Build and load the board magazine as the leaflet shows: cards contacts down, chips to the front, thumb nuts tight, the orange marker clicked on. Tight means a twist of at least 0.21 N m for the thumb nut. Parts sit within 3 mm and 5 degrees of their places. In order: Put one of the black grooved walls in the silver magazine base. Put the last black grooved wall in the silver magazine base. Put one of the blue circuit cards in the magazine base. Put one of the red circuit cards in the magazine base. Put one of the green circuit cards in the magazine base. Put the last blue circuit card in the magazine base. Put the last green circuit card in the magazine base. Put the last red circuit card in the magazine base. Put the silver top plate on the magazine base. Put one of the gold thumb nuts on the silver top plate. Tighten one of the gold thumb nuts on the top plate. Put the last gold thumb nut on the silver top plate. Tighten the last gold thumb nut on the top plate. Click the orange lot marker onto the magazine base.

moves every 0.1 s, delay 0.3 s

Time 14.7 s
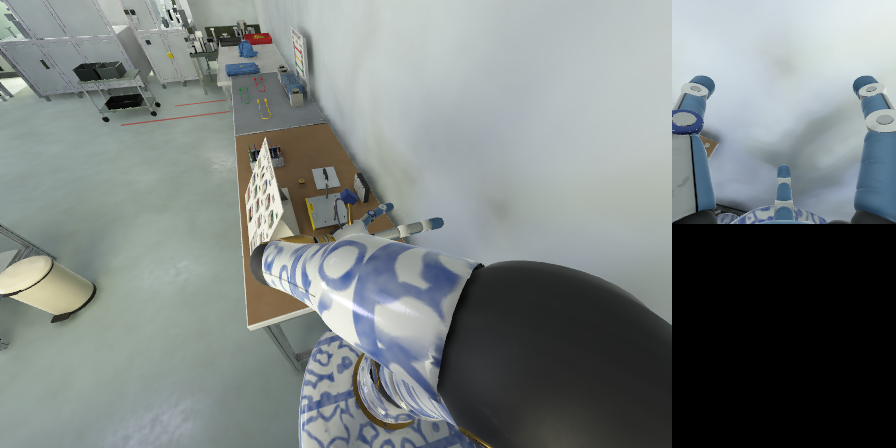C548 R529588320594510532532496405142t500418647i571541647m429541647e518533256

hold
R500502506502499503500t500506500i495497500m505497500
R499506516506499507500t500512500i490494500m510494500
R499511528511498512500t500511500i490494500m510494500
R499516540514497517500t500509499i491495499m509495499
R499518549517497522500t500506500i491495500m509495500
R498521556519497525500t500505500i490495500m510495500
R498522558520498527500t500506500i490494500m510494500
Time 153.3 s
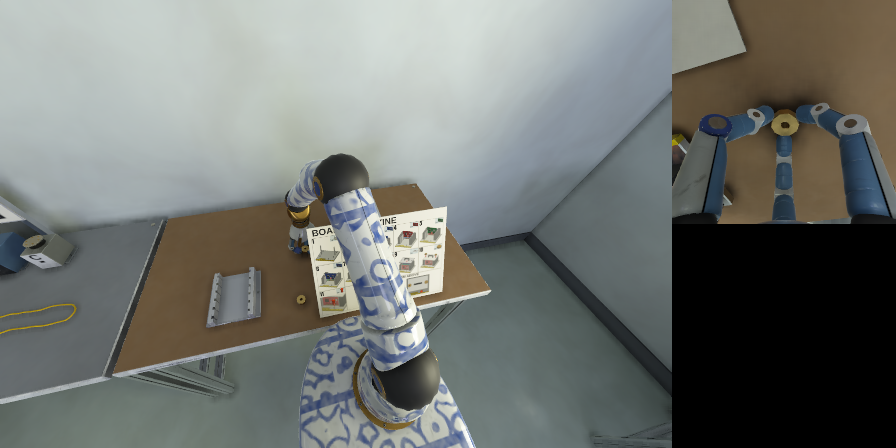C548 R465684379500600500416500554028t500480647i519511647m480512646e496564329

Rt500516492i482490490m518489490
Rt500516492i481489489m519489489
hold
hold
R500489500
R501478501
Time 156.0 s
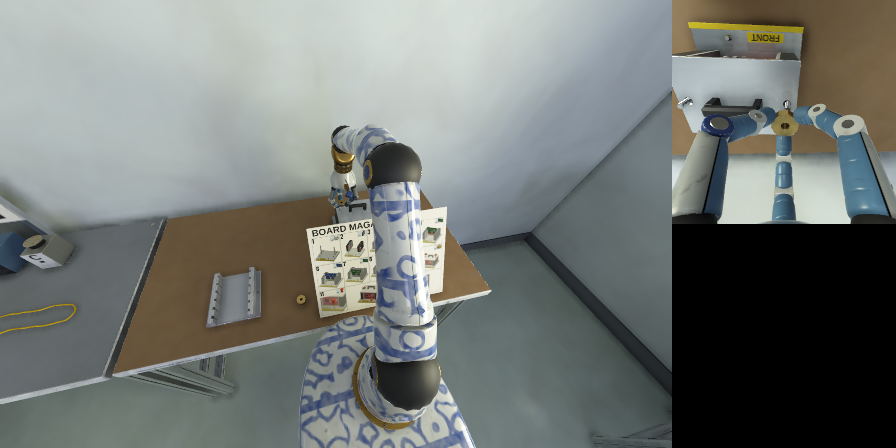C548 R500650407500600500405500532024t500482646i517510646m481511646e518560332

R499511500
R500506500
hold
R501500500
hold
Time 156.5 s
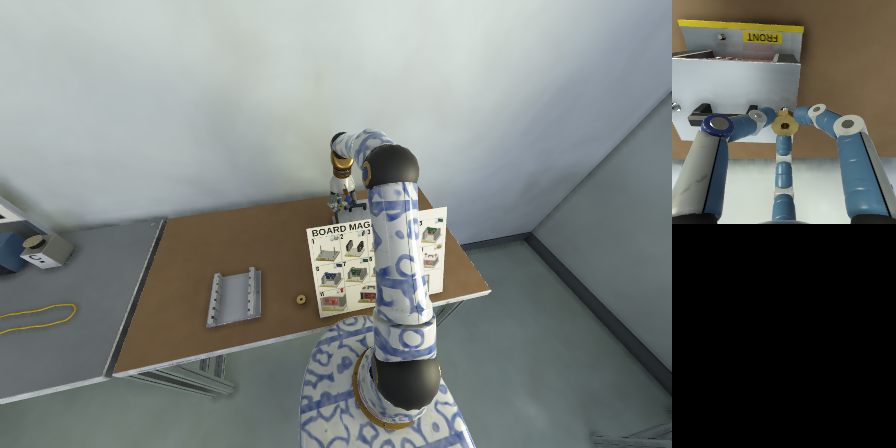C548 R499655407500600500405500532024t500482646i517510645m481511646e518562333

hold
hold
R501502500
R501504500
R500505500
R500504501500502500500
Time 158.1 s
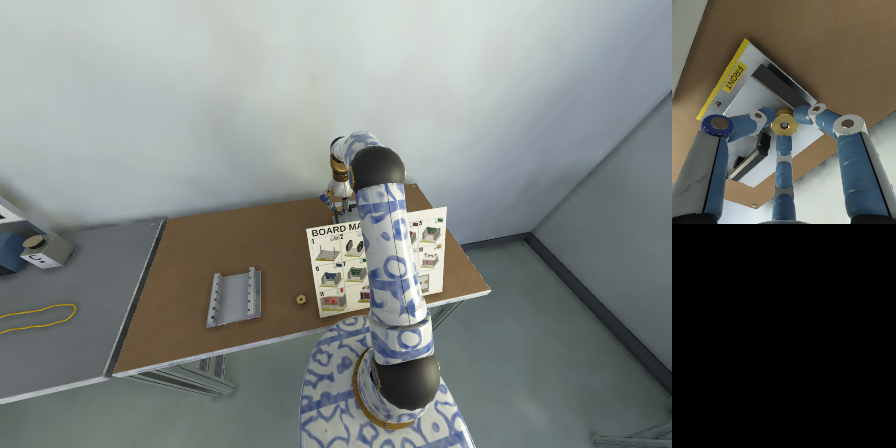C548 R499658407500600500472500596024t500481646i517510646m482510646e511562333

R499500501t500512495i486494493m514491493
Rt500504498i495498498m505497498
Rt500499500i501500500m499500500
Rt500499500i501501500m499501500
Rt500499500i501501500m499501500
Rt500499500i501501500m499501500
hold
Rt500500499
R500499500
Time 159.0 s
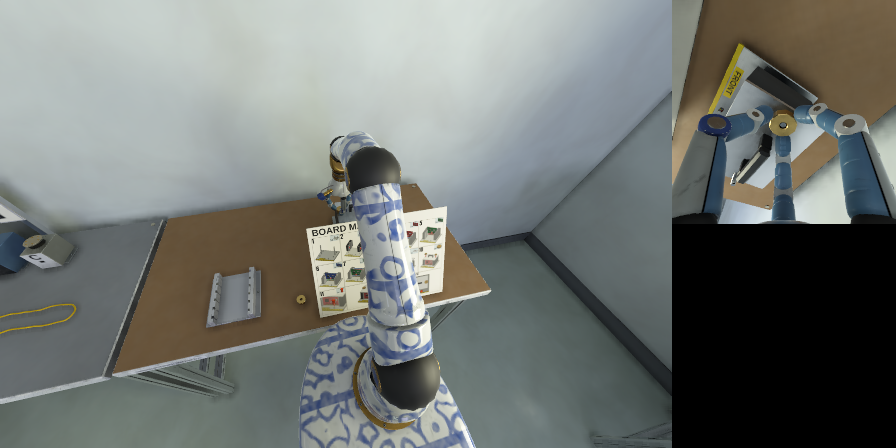C548 R499658407500600500476499597029t500478647i519510646m479511646e510562332

R501496501
R502492502
R502490502m501500500
R501491501t500499500i499499500m502500500
R500495500i497498500m507497500
Ri497498501m509496501
Ri497498500m504498500
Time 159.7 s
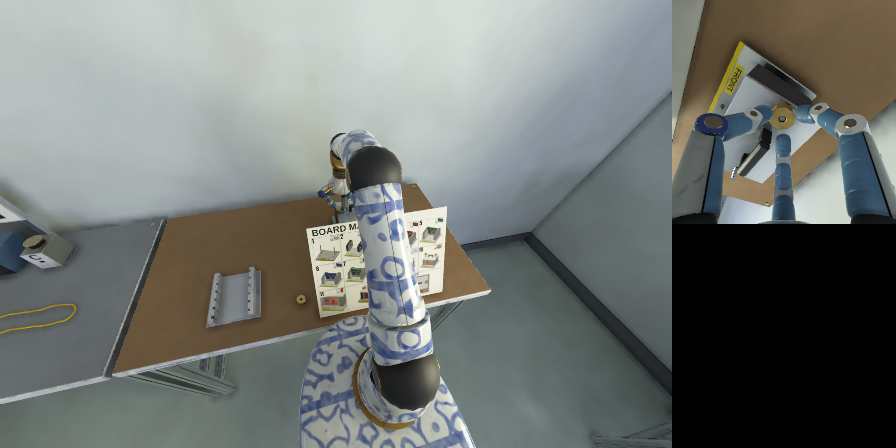C548 R499655408500600501476499597030t500477646i519511646m478511646e510562332

Ri496498500m504498500
Rt500501500i498499499m503498499
Rt500506498i493496496m509495496
Rt500504500i498499500m501499500
Rt500503501
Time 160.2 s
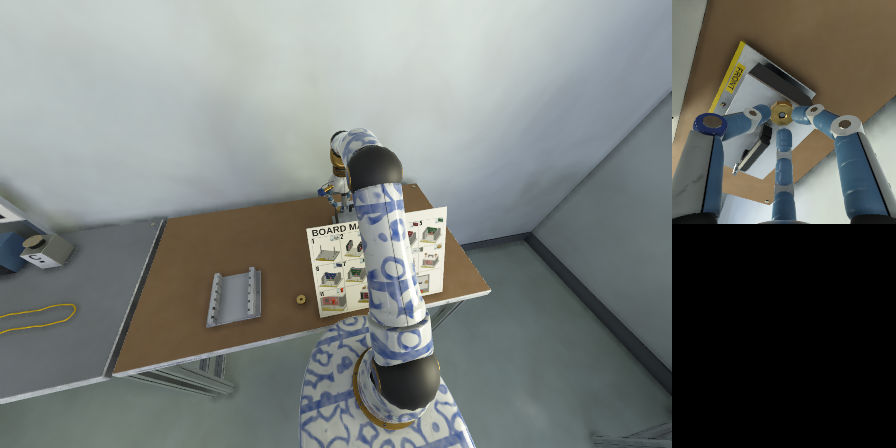C548 R499654408500600500476499597023t500476646i516509646m486509647e510562332

Rt500502501
Rt500504501
Rt500505500
Rt500505498i493496497m506496497
Rt500502500i499500500m499500500
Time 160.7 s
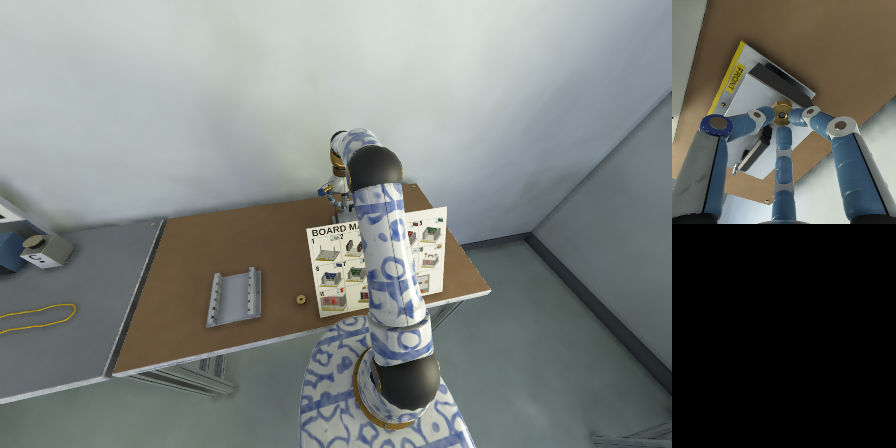C548 R499654408500600500476499597016t500481646i513507646m488507646e510562332

Ri501501501
R500503500
R500507500500504500500m499501501
R500506500499523500500
R499505500499543500500
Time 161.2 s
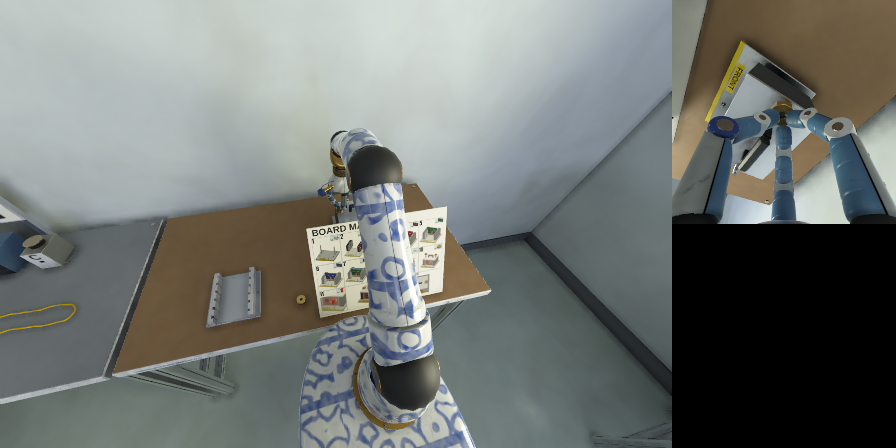C548 R499654408500600500476499597010t500486646i511506646m489506646e510562332

R499505500499553500500
R498505500500555500500
R498505500499555500500m499500500
R498505500499556501500
R498505500499556501500t500498501
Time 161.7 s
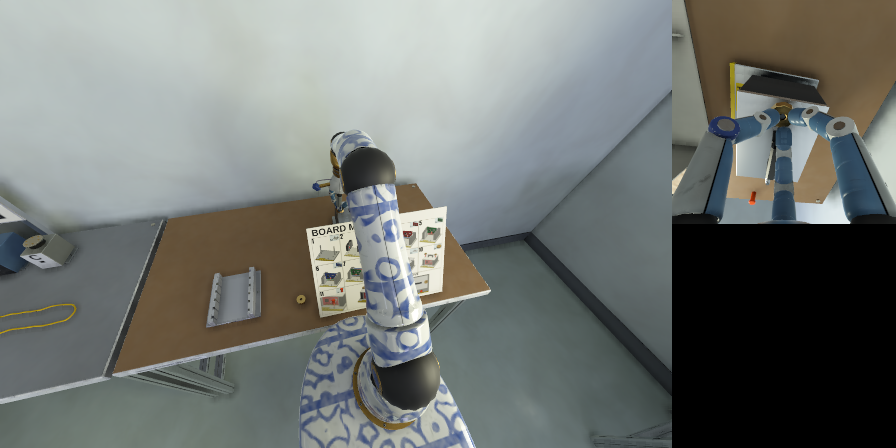C548 R499655408500600500527500596012t500486646i513507646m488507646e507562332

R498505500500556500500m500499501
R498505500499556500500i501502501
R498505500499555501500
R497505501499555501500m499497501
R497505501499556500500
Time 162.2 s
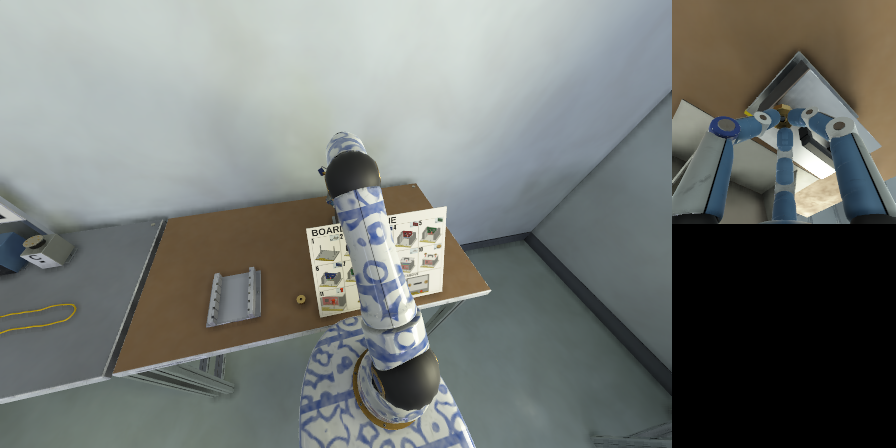C548 R499655408500600500596500528012t500487646i512507646m488509646e500564331

R497505501499556500500m499496501
R498505500499555500500t500501500m498496501
R498505499499555500500
R498506500499552501500m496497501
R498505500500533501500
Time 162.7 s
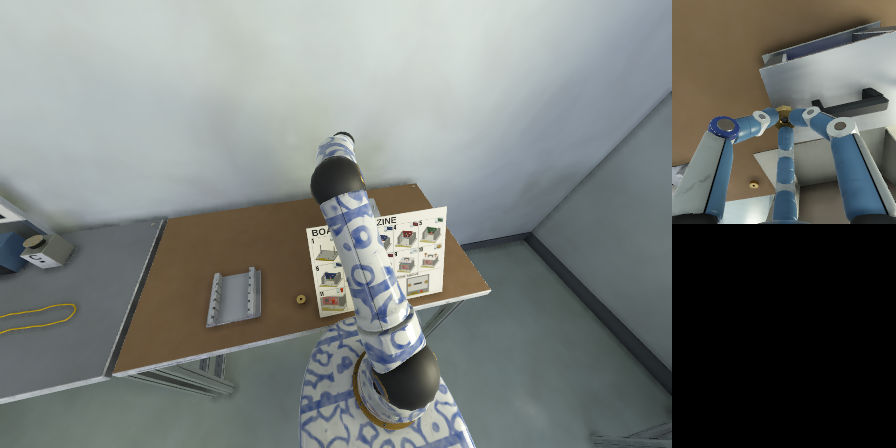C548 R499655408500600500574500433013t500485647i513507646m489508646e494566331

R497505500500513500500m496499501
R497505500i499502501
Ri498502501m496500501
hold
R499500499m496501501
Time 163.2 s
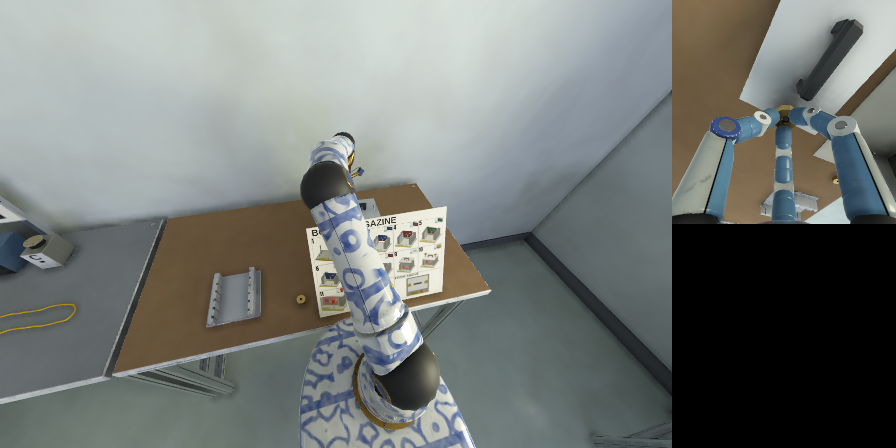C548 R500655408500600501514501401012t500486647i514507646m489506646e490568330

R500496498500496501500i497502501
R501495498500477501500m499502501e503495499
R501496499500455500500i500499500m502501500
R500499500501444500500
R500500501501442500500m502500499
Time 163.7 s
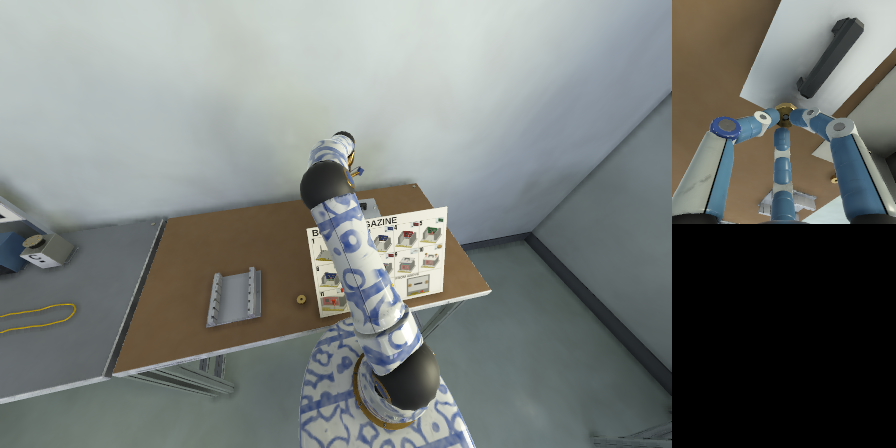C548 R500654407500600501520501402014t500486647i512509647m485506647e490568329

R500500500501442500500i501499499
R500500501501443500500
R500500500501442500500
R500500500501442500500
R500500500501442500500
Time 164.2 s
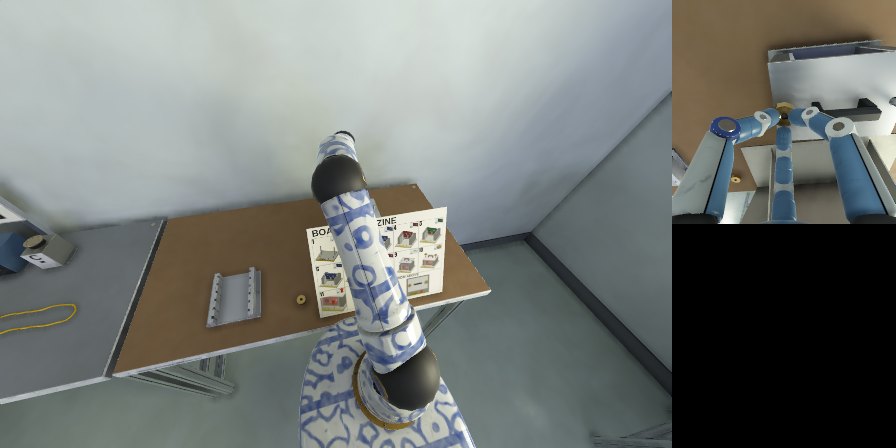C548 R500654407500600500594500465012t500486647i512507647m488507647e495565330

R500500500501442500500
R500500500501442500500
R500500501500443500500
R500501501500443500500
R500501500501442500500
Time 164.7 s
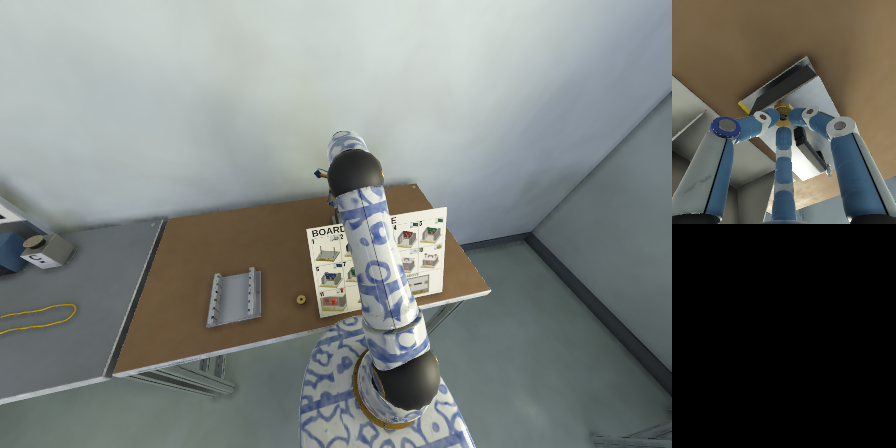C548 R499654407500600501575500566013t500486647i513507646m488507647e502563330

R500500500501442500500
R500500500501442499500
R500500500500442499500
R500500500500442500500
R500500500500442500500
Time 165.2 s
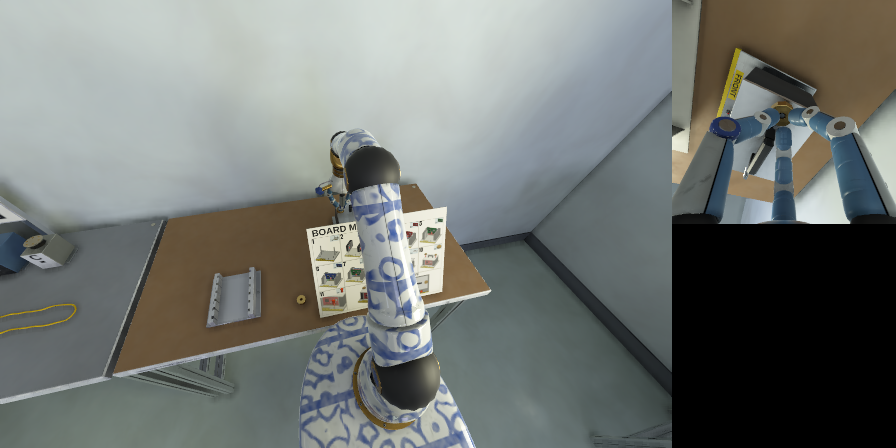C548 R499655408500600501479499598013t500486647i513507646m488507647e509562332

R501500500501443500500
R500500500501443500500
R500500500500442500500
R500501500500442499500
R500500500501443500500
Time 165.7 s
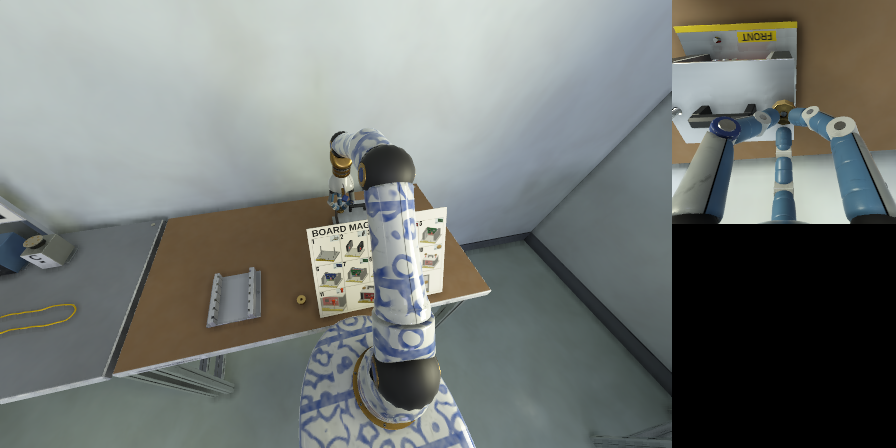C548 R499655408500600501404499529013t500486647i513507646m488507647e516562333

R500500500501442500500
R501500500500446500500
R501505500500466500500
R500509500500491500500
R500507500500522500500
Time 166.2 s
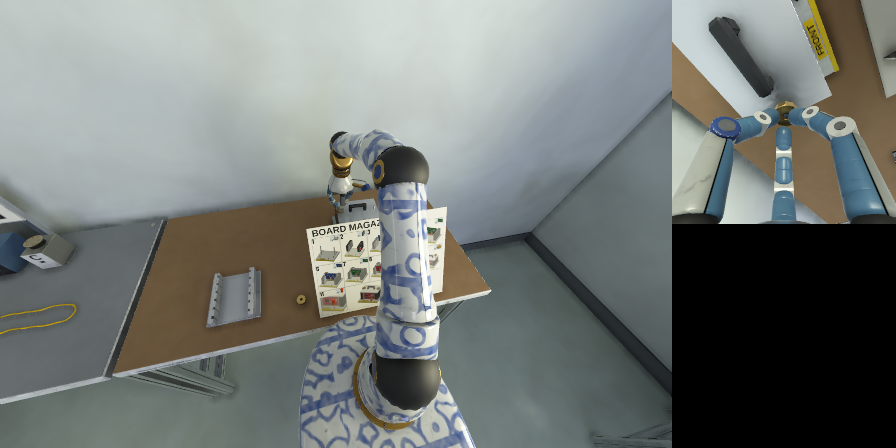C548 R499655408500600500428500431013t500486647i513507646m488507647e523563335

R500507501500546500500i500501501m500501501
R500506501499557500500t500500499
R499506501499559500500i499503501m499501501
R499506501499559500500i499503502
R499506500500559500500i498504502m498502502
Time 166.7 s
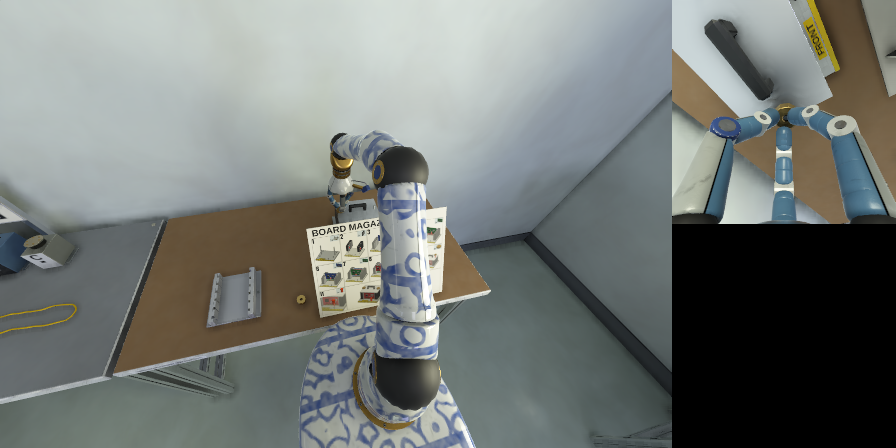C548 R499656408499600501414500449012t500486647i513505645m489506646e522564335

R499506501499560500500i498505502
R499506501499560500500i499507502m498504502
R499506501499559500500i499508502m497504502
R499505501499559500500m497505503
R499505501499559500500i499509503m497505503
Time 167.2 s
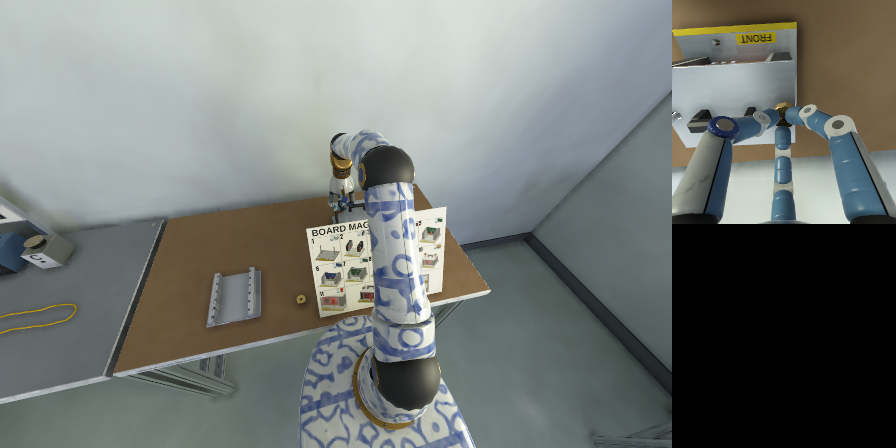C548 R499656408499600500413499550010t500485646i512503646m489505646e516563334

R499505501500560500500i500510503
R499505501499560500500t500501500m496505503
R499505501499559500500i503508503m496505503
R500505501499559500500
R500505500499559501500t500502500i505506503
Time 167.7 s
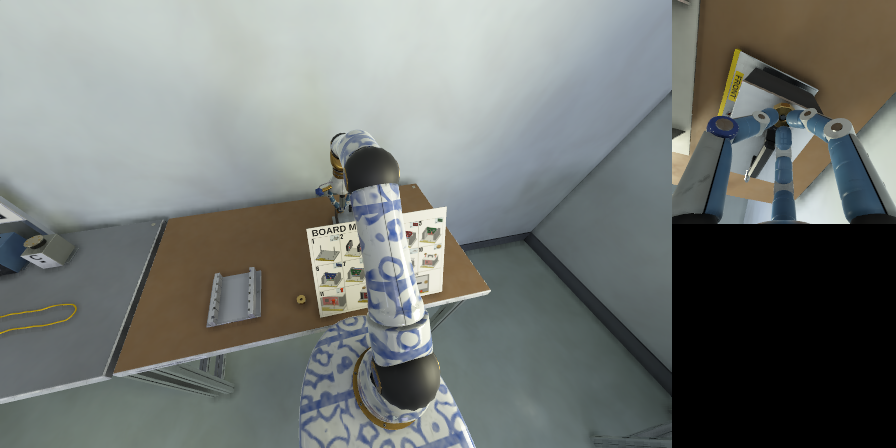C548 R499656408500600501502499600011t500485647i509507646m489507646e509562333

R500505500499560501500t500501500m495503503
R500505500499560500500i506505503
R500505501499560500500i507504503e482507498
R500505501499559500500
R500505500499559500500i508504503m494501503
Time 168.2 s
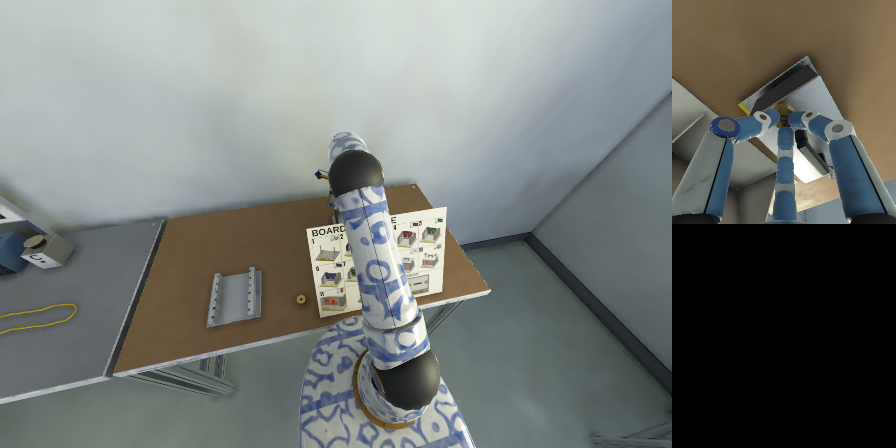C548 R499656408499600500588500547011t500486647i509509647m489509646e502563331

R500505500499560500500i508503503
R500505500499560500500i509503503m493500503
R499505500499559500500
R499505500500559500500i509503503m492499503
R500504500500556500500i509503503
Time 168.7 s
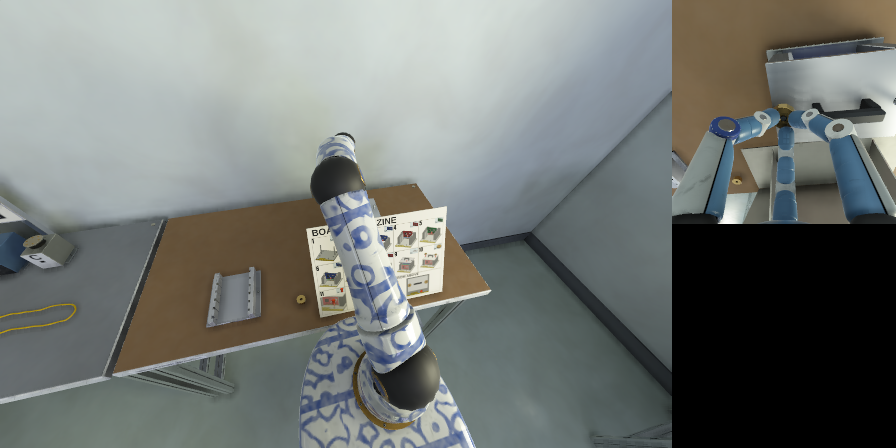C548 R500655407500600500584500445012t500486647i510508646m489509647e495566330

R500504501499536500500i510502503
Rm491498502
R500504501500503500500
hold
Rm492498502
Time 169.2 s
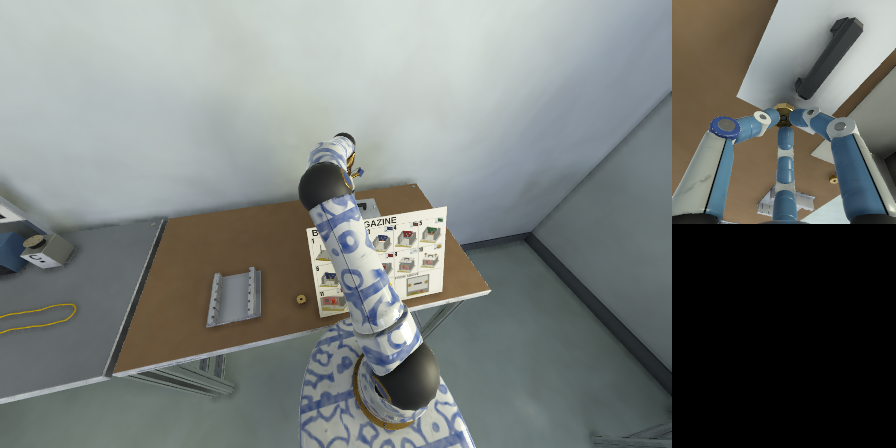C548 R500655407500600500515500401013t500486647i512508647m489509647e489568330

hold
R500500501i508501503
R500496501500497500500
R500496501501478500500m499500501
R500496500501456500500i496499499m505501499
R500498500501445500500i493498498m506501498
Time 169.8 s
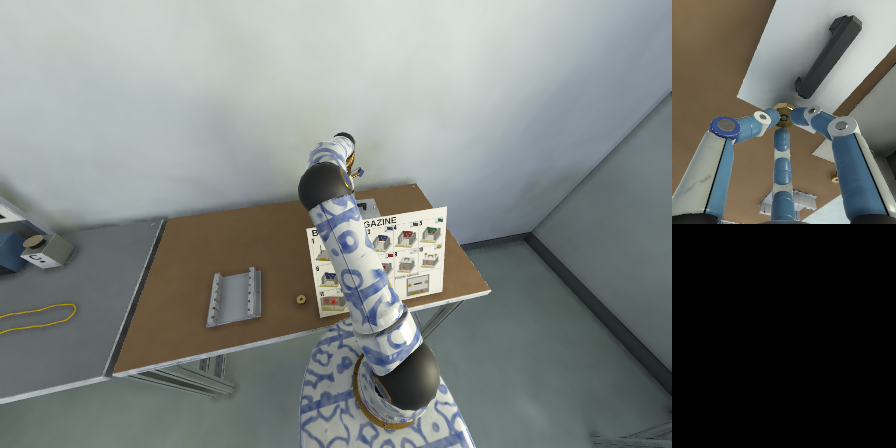C548 R500655407500600500515500401019t500486647i517509648m482506648e489569329

R500500500501442500500
R500500500501442500500i496499498
R500500501501443500500
R500500501501442500500m501500500
R500500500501442500500
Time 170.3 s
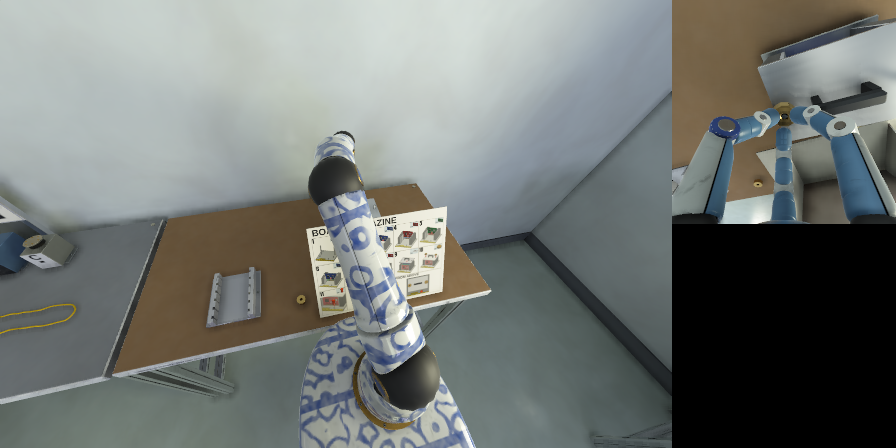C548 R500654407500600500585500447014t500486647i514507648m487508647e494566329

R500500500501442500500
R500500500501442500500
R500500501500442500500
R500500500500442500500
R500500500501443500500
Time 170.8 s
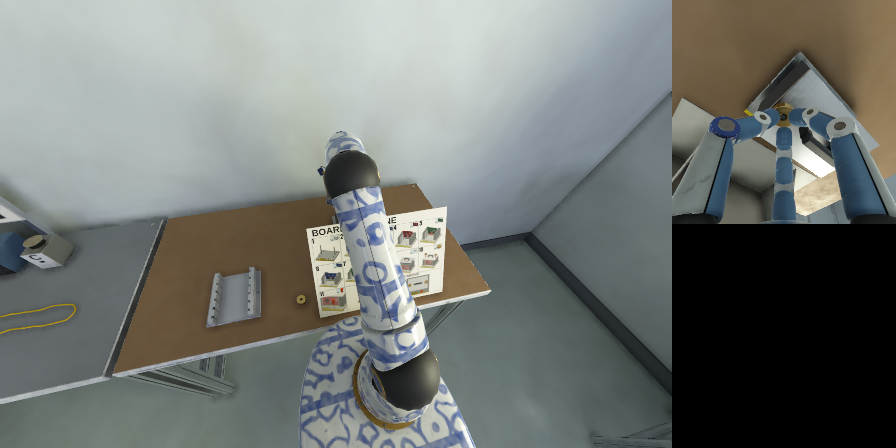C548 R499654407500600501588500548013t500486647i512507646m487508647e501563330

R500500500501443500500
R500500500500442500500
R500500501500442500500
R500500500501442500500
R500501500501442500500
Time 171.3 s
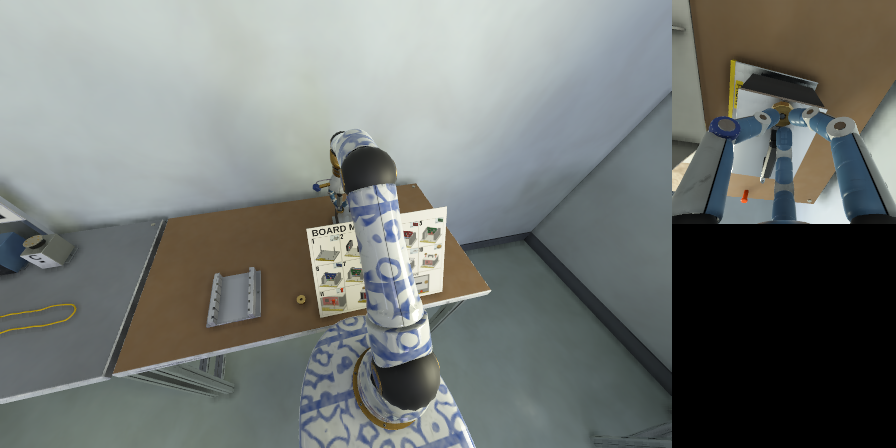C548 R499654408500600501501499600013t500486647i512507646m488508647e508562331

R500501500500442500500
R501500501500443499500
R500500500501443499500
R500500500501442500500
R500500500500442500500
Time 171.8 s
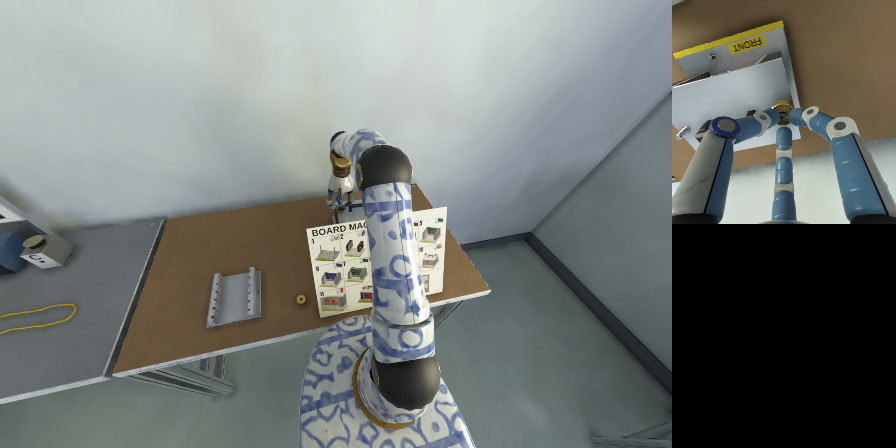C548 R499655408500600500413500549013t500486647i512507646m488508647e515562333

R501500500500442500500
R500500500500442500500
R501501500501446500500
R500505500501466500500
R500508499500491500500
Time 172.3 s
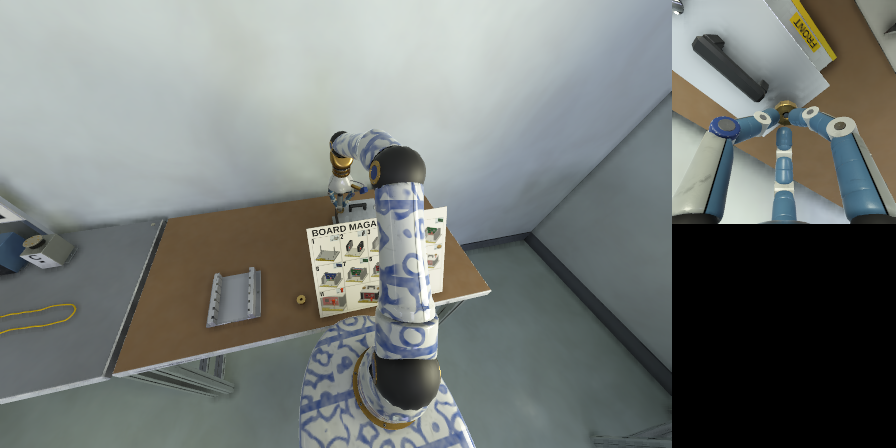C548 R499655408500600500415500447013t500486647i512507646m488508647e521563334

R500507499500522500500
R500507500499546500500i500501501
R500506501499557500500
R499506501499559500500i500503502
R499506500499559500500i500504502m498501502
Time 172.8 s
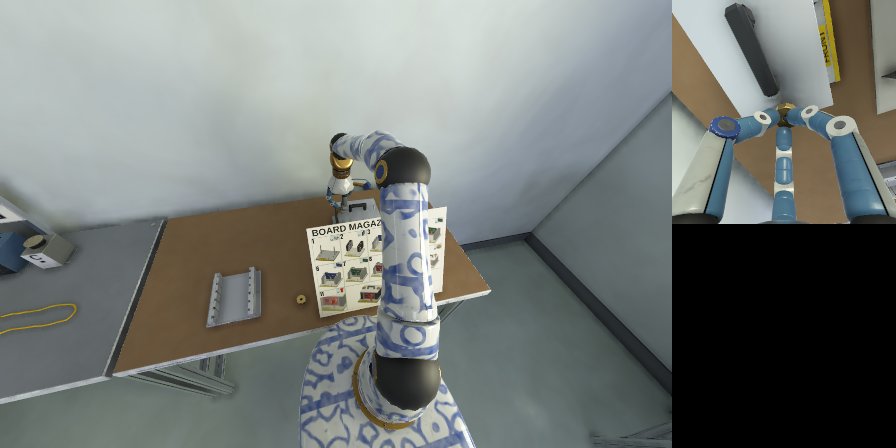C548 R499656408499600501427500432011t500486647i513505645m488507646e524564336

R499506501499560500500
R499506501499560500500i500506502
R499506501499560500500
R498506500500559500500i500507502m497503502
R498505500500559500500i500507503e482500497
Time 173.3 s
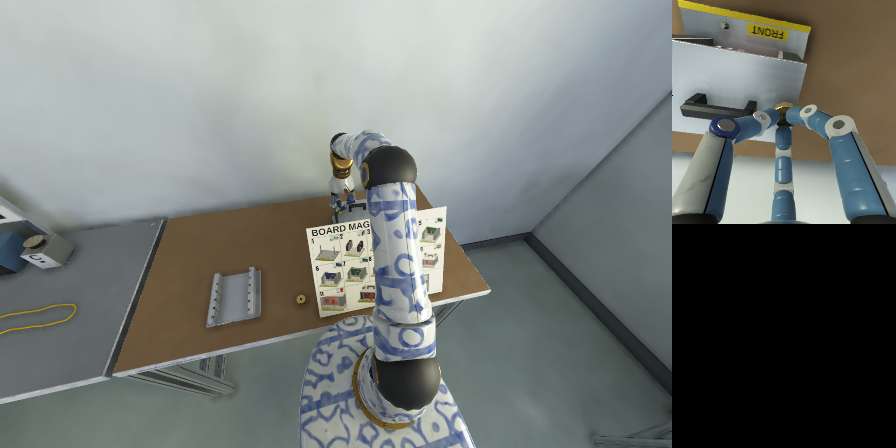C548 R499656408500600500405500531011t500486647i513504646m489506646e517563334

R498505501499560501500i501508503m496504503e482502498
R498505501499559501500
R499505501499559500500t500500499m497505503
R499505501499560500500i504506503m496505503
R499505501499560500500i504506503
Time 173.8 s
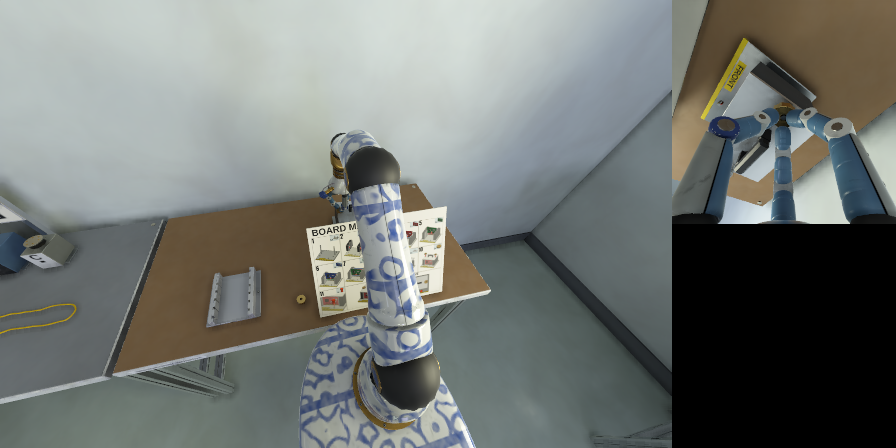C548 R499656408500600500481500598010t500485647i510506646m488505646e509562333

R499505501499559501500i505506503
R499505500500559501500i506505503
R500505500500560500500
R500505501499560500500i507504503
R500505501499559501500m495502503
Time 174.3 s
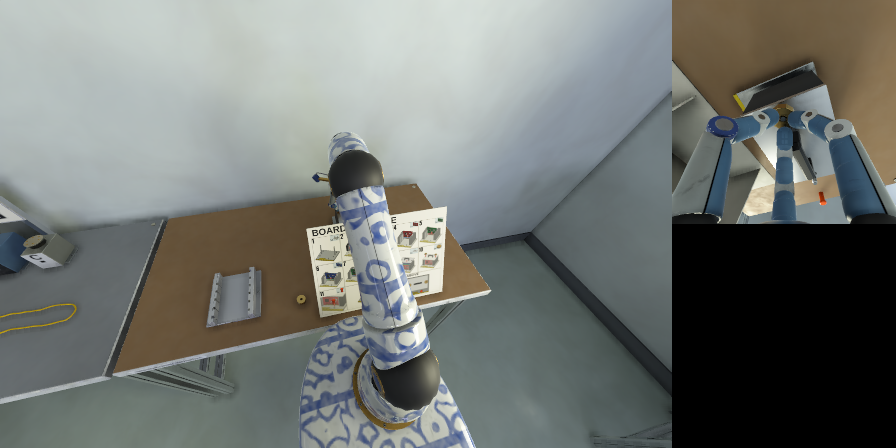C548 R499656408500600500576500565012t500485646i510508646m488508646e502563332

R500505500499559501500i507504502
R500505500499560500500i507504502m495501502
R500505500499560500500i507503502m494500502
R500505501499559500500t500500501i507503503
R500504501499559500500m493499503
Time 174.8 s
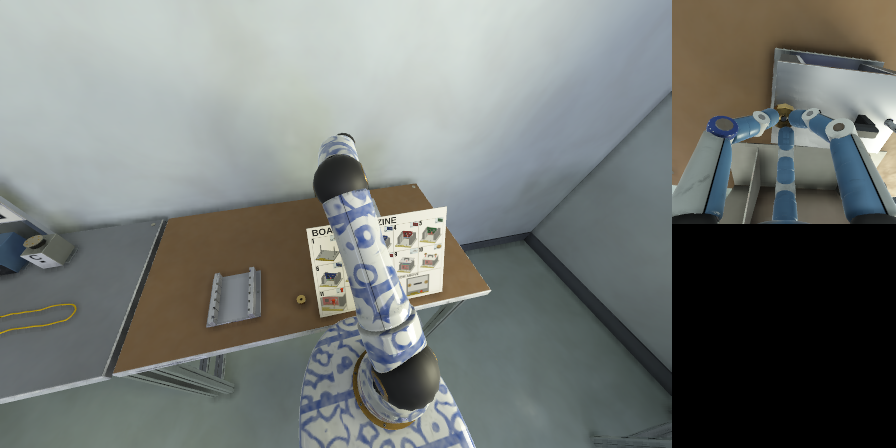C548 R500656407500600500593501464013t500485646i511508646m489509647e496565330

R499504500499556500500
R499504500500536500500m493498503
R499504501500514500500m493498503
Ri506503503m492497503
Rm492497502
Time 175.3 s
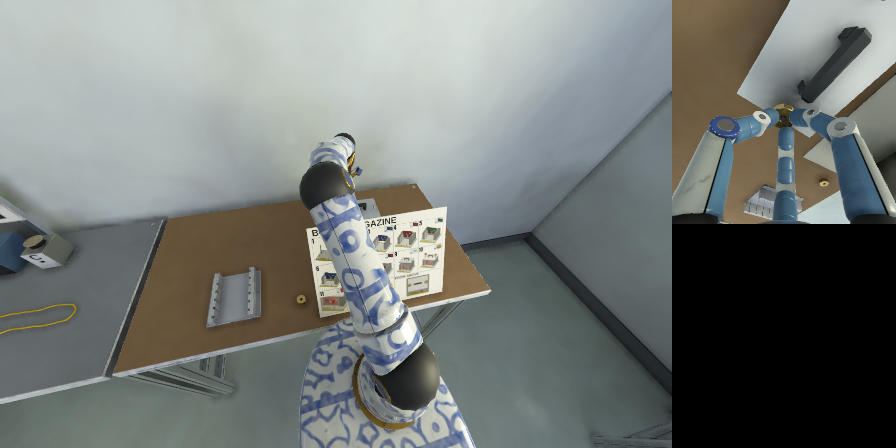C548 R500656407500600500520500402013t500485647i513508646m489509647e490568330

Ri506502503
Rm491497502
hold
R499500501m491496502
R499496501501497500500i507501503
R500496501501478500500
R500497500501456501500i499499500m504502499
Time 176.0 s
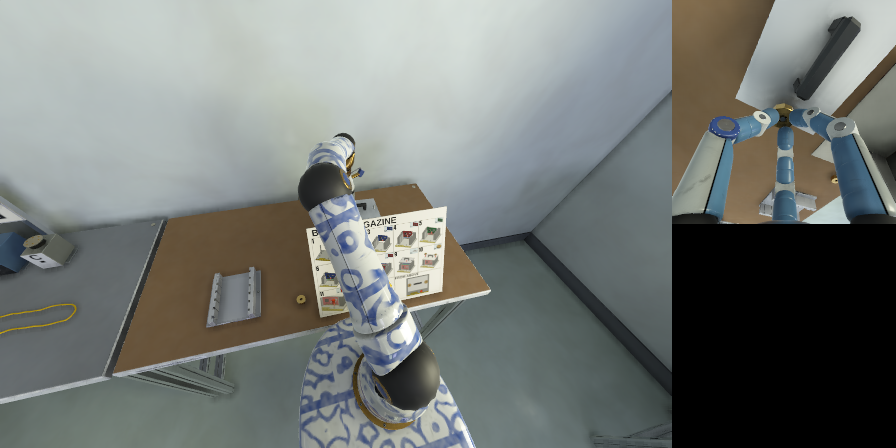C548 R500656407500600500515500401013t500485647i512508647m488509647e489569330

R500498501501445500500i495498498m507502498e510495501
R500499500501443500500
R500500500501442500500i496499498m504501499
R500500500501442500500
R500500501501442500500
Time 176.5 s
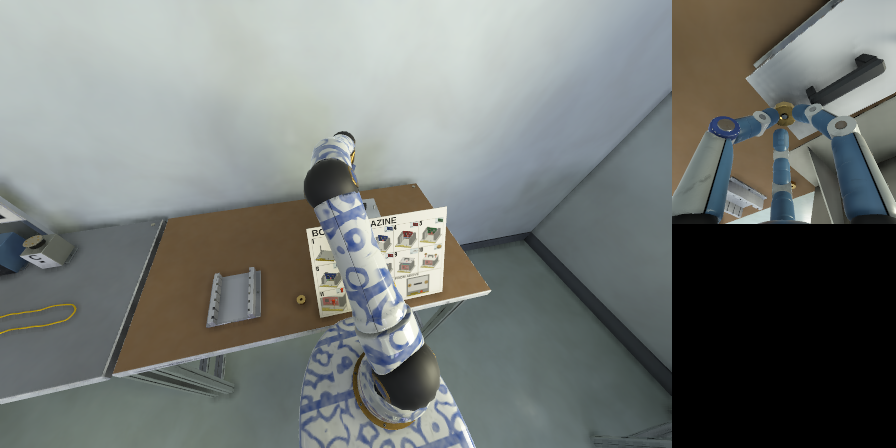C548 R500654407500600500563500422018t500485647i516508649m484506648e492566329

R500500501501442500500
R500500500501442500500
R500500500501442500500
R500500500501442500500
R500500501501442500500
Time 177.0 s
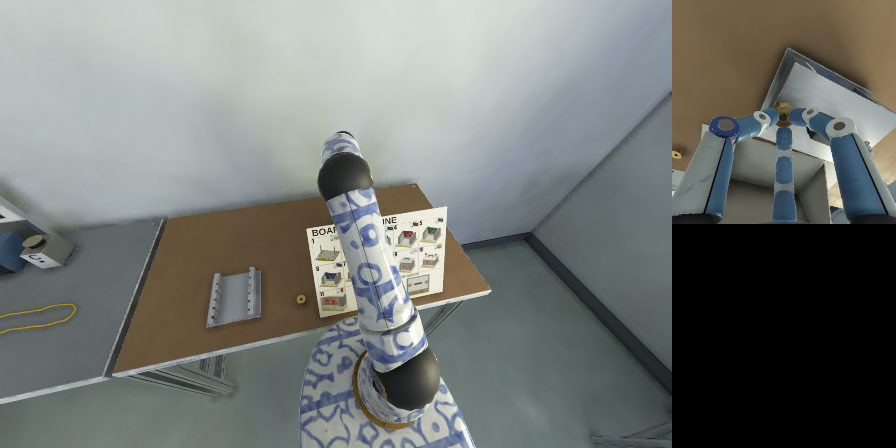C548 R500654407500600500598500518013t500485647i512507647m488507647e499564330

R500500500500442500500
R500500500500443499500
R500500500501443500500
R500500500501442500500
R500500500500442500500
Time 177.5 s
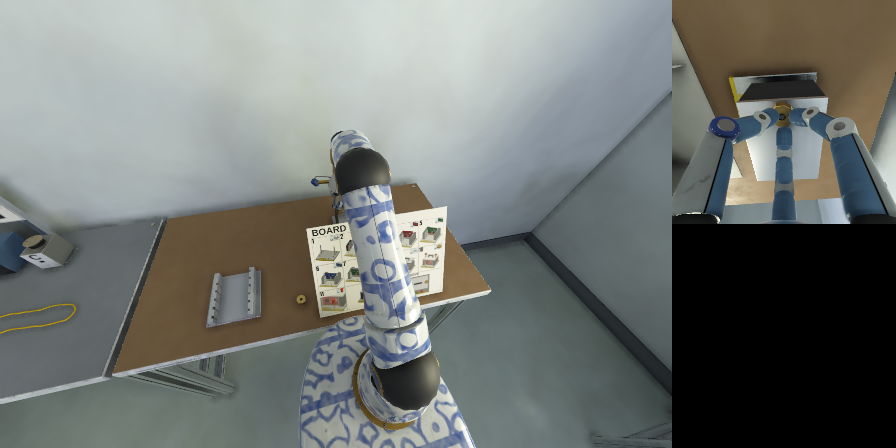C548 R499655408500600500531500595013t500485647i512508647m488507647e506562331

R500501501500442500500
R500501501501443500500
R500500500501443500500
R500500499500442499500
R500500500500442499500
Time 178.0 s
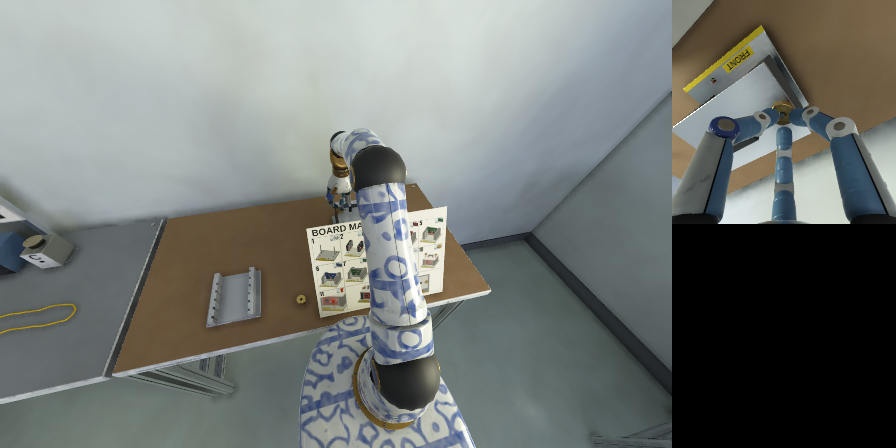C548 R499655408500600500432500574013t500485647i512508647m488507647e513562333

R500500500501442500500
R501500500501442500500
R501500500500443500500
R500501500500446500500
R500505500500466500500
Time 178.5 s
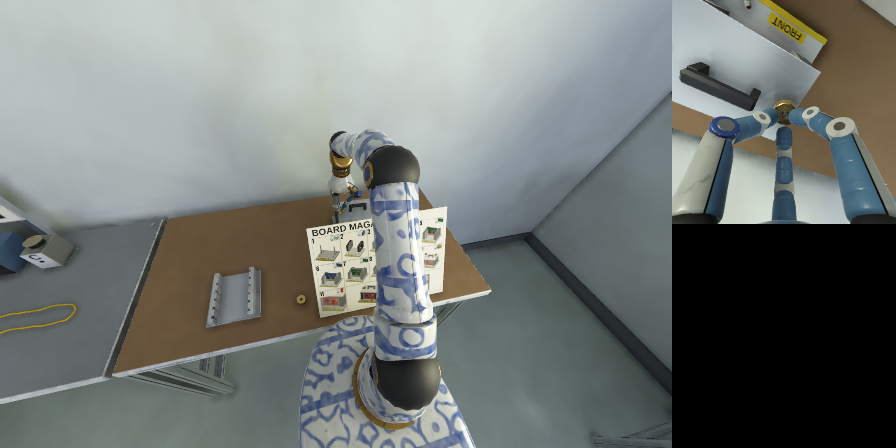C548 R499655408500600500403500476013t500485647i512508647m488507647e519563334

R500508500500491500500
R500507500500522500500
R500507500500546500500
R500507501500557500500
R500507501499559500500i500502501m499501501
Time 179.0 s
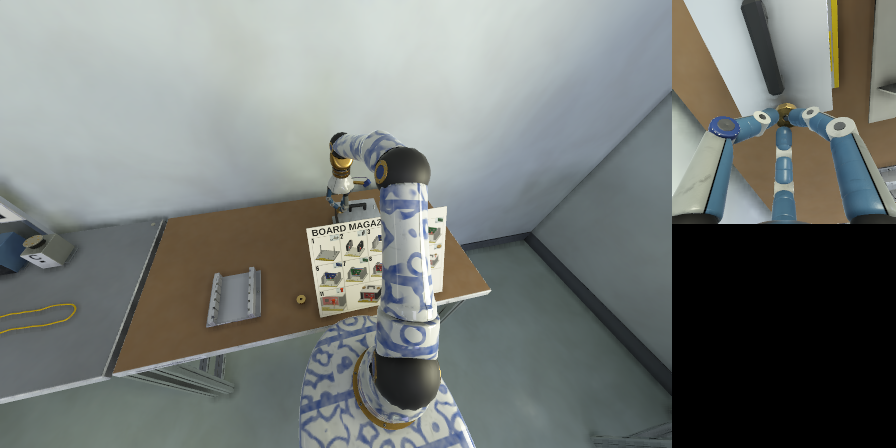C548 R499656408500600500442500418013t500485647i512507646m488507646e524564336

R500507501499559500500
R499506501499559500500i500503501m498501501
R499506501499560500500i499504502
R499506501499560500500t500501499
R499506500500559500500i499505502m497503502
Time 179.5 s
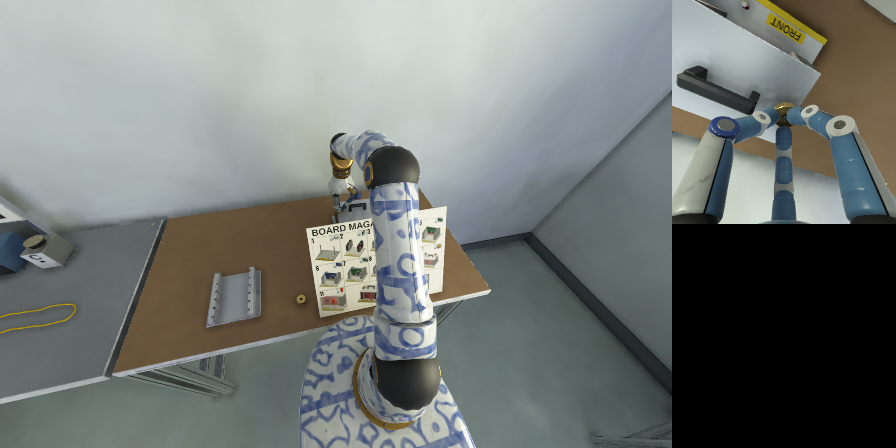C548 R499656408500600500400500499012t500485647i513505646m489506646e518563335

R499506501500559500500i500506502e482500497
R499505501499560500500i500507502
R499505501499560500500i500508503m498504503
R499505501499559500500t500502500i501507503m497504503
R499505501499559501500i502507503
